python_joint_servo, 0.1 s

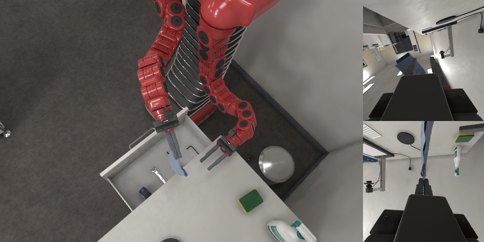R joints -78 26 25 13 45 -26 159, 550 450 499, 28 86 -42, -94 33 5, 2. L joints 89 4 -1 28 83 -31 114, 438 531 297, 100 0 -8, 2 98 18, 35. Torso joints 637. Camera 738 561 1395, -29 -21 -93, -75 66 9
right.servo_j([-1.354, 0.460, 0.439, 0.234, 0.784, -0.453, 2.769])
right.gripper.move(0.002)
left.servo_j([1.547, 0.078, -0.026, 0.484, 1.444, -0.539, 1.989])
left.gripper.move(0.035)
torso.move(0.637)

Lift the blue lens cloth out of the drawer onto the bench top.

right.servo_j([-1.298, 0.436, 0.424, 0.262, 0.812, -0.446, 2.657])
right.gripper.move(0.000)
left.servo_j([1.547, 0.078, -0.026, 0.484, 1.444, -0.539, 1.988])
